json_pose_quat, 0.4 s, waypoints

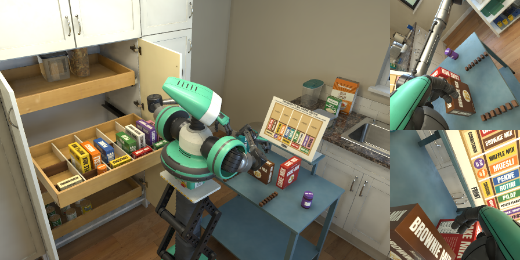R 587 -18 992, -1 -50 -86, 100 -1 -1, 66, tips 15 6 124, 23 87 125, 6 87 125, -10 40 66, -22 39 59. L 390 172 1136, 21 4 -98, -18 98 0, 69, tips 15 -5 125, 24 -89 125, 7 -89 125, -10 -40 66, -21 -39 60. Base. Camera -910 -974 2153, 59 63 -50, 75 -66 4
{"right": {"position": [0.587, -0.018, 0.992], "rotation": [0.181, 0.686, 0.679, -0.188], "gripper": 0.066, "thumb": [0.015, 0.006, 0.124], "index": [0.023, 0.087, 0.125], "middle": [0.006, 0.087, 0.125], "ring": [-0.010, 0.040, 0.066], "little": [-0.022, 0.039, 0.059]}, "left": {"position": [0.390, 0.172, 1.136], "rotation": [0.106, -0.092, 0.990, 0.009], "gripper": 0.069, "thumb": [0.015, -0.005, 0.125], "index": [0.024, -0.089, 0.125], "middle": [0.007, -0.089, 0.125], "ring": [-0.010, -0.040, 0.066], "little": [-0.021, -0.039, 0.060]}, "base": [0.000, 0.000, 0.000]}

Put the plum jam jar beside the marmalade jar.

{"right": {"position": [0.588, -0.019, 0.940], "ring": [-0.010, 0.040, 0.065], "little": [-0.021, 0.039, 0.059]}, "left": {"middle": [0.006, -0.089, 0.125]}}
